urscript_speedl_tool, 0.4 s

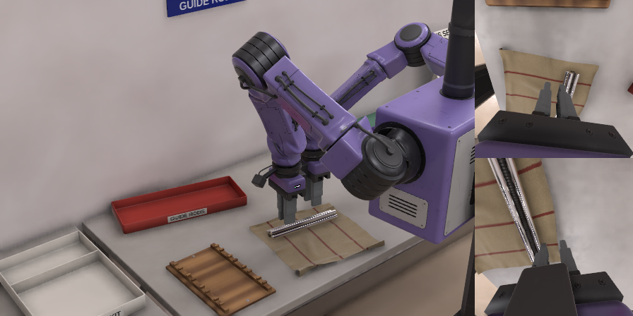R 183 976 1628, 2 100 -6, -47 6 88, 25. L 104 936 1476, 1 100 -2, -47 2 88, 16. Base. Camera 1815, -1 46 89, 100 2 0

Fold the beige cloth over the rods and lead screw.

speedl(in_tool([-0.001, 0.005, 0.024, 0.03, 0.00, 0.00]), a=5) # right
rq_move(192) # right
speedl(in_tool([-0.001, 0.129, 0.027, 0.04, -0.01, 0.00]), a=5) # left
rq_move(194) # left
set_base([0.000, 0.000, 0.000])
